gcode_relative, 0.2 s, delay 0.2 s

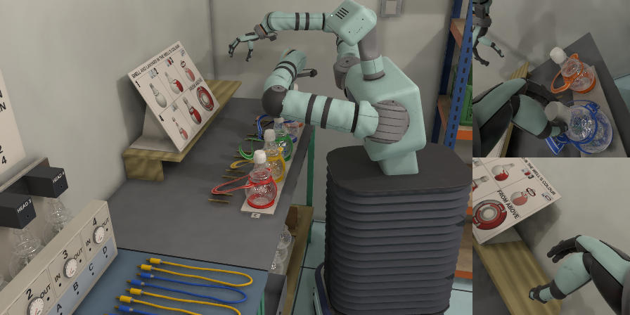R 509 -515 1063, 34 3 -94, 94 8 34, 57, tips 13 4 105, 20 74 106, 5 74 105. L 339 -232 971, 0 0 -100, -25 97 0, 29, tips 13 -18 104, 21 -59 106, 5 -59 105. Base. Camera 486 1394 1596, 3 -88 -47, -100 -1 -5

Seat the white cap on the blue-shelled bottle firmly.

T1 G91 G1 X0.0 Y0.0 Z0.0 A0.0 B0.0 C0.0 S56.7
T2 G91 G1 X0.0 Y-0.2 Z0.3 A0.0 B0.0 C0.0 S13.7
T2 M100 (thumb) -1.0 10.7 4.8
T2 M100 (index) 0.8 -5.0 2.2
T2 M100 (middle) 0.3 -5.0 2.8
